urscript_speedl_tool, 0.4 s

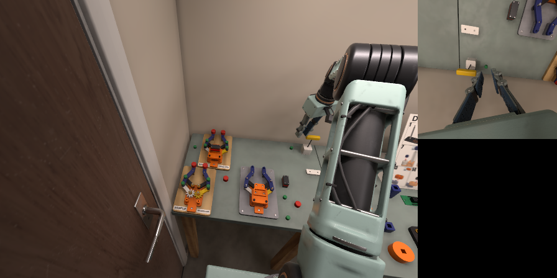R 397 593 602, -3 99 11, -96 0 -27, 25. Base. Camera 1538, 0 73 69, 100 0 0

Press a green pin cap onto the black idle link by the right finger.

speedl(in_tool([-0.009, 0.011, 0.010, 0.10, -0.05, 0.68]), a=5)
rq_move(209)
set_base([0.000, 0.000, 0.000])
